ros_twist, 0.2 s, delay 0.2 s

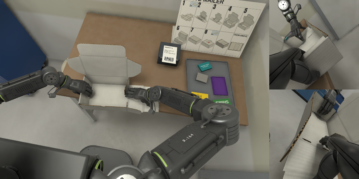R 439 -190 810, 1 0 -100, 26 97 0, 81, tips 13 -31 89, 16 110 90, 5 111 91, -11 111 87, -25 104 71. L 420 101 828, 1 -5 -100, -11 99 -5, 18, tips 14 -36 103, 17 -67 105, 3 -67 104, -11 -67 102, -23 -67 92. Base. Camera 124 -215 1652, 41 6 -91, 17 -98 1

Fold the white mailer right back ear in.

right_twist: {linear: {x: 0.024, y: 0.034, z: -0.005}, angular: {x: 0.04, y: 0.01, z: -0.06}}
right_gripper: {position: 0.080}
right_thumb: {thumb_x: 0.000, thumb_y: 0.000, thumb_z: 0.000}
right_index: {index_x: 0.000, index_y: 0.000, index_z: 0.000}
right_middle: {middle_x: -0.008, middle_y: -0.005, middle_z: -0.001}
right_ring: {ring_x: 0.000, ring_y: 0.000, ring_z: 0.000}
right_little: {little_x: 0.000, little_y: 0.000, little_z: 0.000}
left_twist: {linear: {x: 0.000, y: 0.002, z: -0.002}, angular: {x: 0.00, y: 0.00, z: 0.00}}
left_gripper: {position: 0.003}
left_thumb: {thumb_x: 0.000, thumb_y: 0.000, thumb_z: 0.000}
left_index: {index_x: 0.000, index_y: 0.000, index_z: 0.000}
left_middle: {middle_x: 0.000, middle_y: 0.000, middle_z: 0.000}
left_ring: {ring_x: 0.000, ring_y: 0.000, ring_z: 0.000}
left_little: {little_x: 0.000, little_y: 0.000, little_z: 0.000}
cmd_vel: {linear: {x: 0.000, y: 0.000}, angular: {z: 0.00}}
